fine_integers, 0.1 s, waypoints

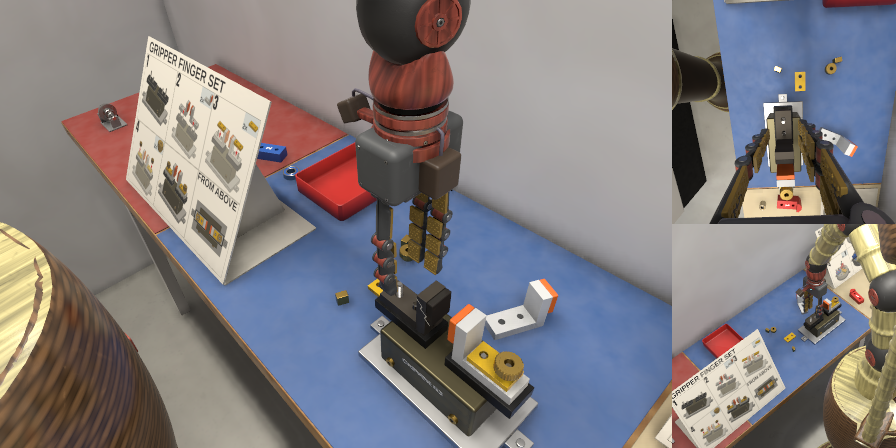R 427 -266 166, 1 1 -100, 96 -27 0, 46. Camera 100 -436 554, 58 47 -66, 57 -82 -9
42684,-26650,16595,-25022,-18975,-137,4641

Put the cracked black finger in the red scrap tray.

42462,-26777,16351,-24992,-18959,-49,4641
